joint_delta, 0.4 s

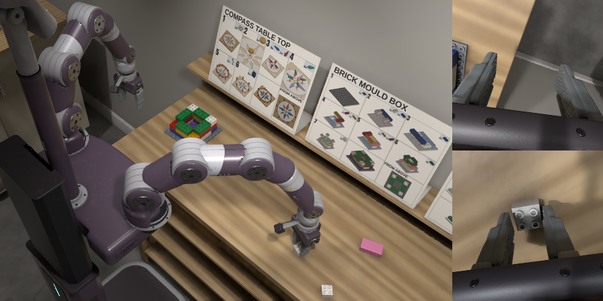R joints 43 51 27 69 0 33 -21, 399 -501 33, 0 1 -100, 37 93 0, 36. L joints 20 18 38 97 1 27 -9, 396 306 131, 0 0 -100, -19 98 0, 70. Torso joints 808. Base. Camera -408 -893 1448, 49 44 -75, 68 -73 2

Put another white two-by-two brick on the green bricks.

L510497501504498499496500 B500500500
